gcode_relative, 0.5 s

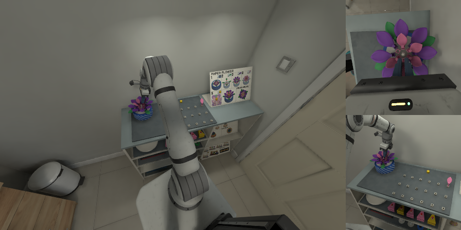R 700 -43 141, 5 27 -96, 98 -21 -1, 7. Camera -8 109 724, 58 -35 -73, -51 -86 0

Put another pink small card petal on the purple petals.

G91 G1 X0.1 Y0.3 Z-11.7 A-0.2 B-0.4 C-0.5 S0.0
